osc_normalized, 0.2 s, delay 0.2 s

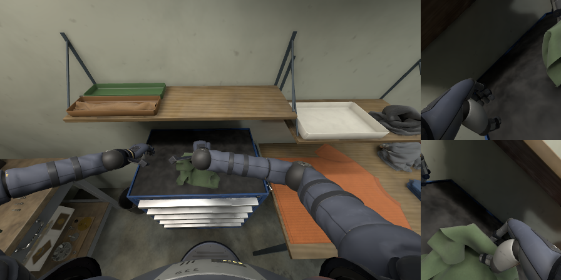R 524 57 1078, 17 2 -99, 98 11 17, 13, tips 20 23 125, 22 54 127, 1 50 127, -12 48 122, -28 50 110. L 526 307 1052, 14 -3 -99, -97 19 -15, 38, tips 15 -21 124, 21 -73 125, 4 -73 125, -13 -73 121, -28 -75 109. Base. Head 0 49. Camera 129 0 1645, 66 0 -75, 0 -100 0

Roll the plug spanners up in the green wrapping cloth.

[0.119, 0.002, -0.102, -0.005, 0.025, 0.000, 0.99, 0.000, 0.000, 0.000, 0.000, 0.000, 0.000, 0.000, 0.000, 0.000, 0.000, 0.000, 0.000, 0.000, 0.000, 0.000, 0.000, 0.000, 0.000, 0.000, 0.000, 0.000, 0.22, 0.000, 0.000, 0.000, 0.000, 0.000, 0.000, 0.000, 0.000, 0.000, 0.000, 0.000, 0.000, 0.000, 0.000, 0.000, 0.000, 0.000, 0.000, 0.000, 0.000]
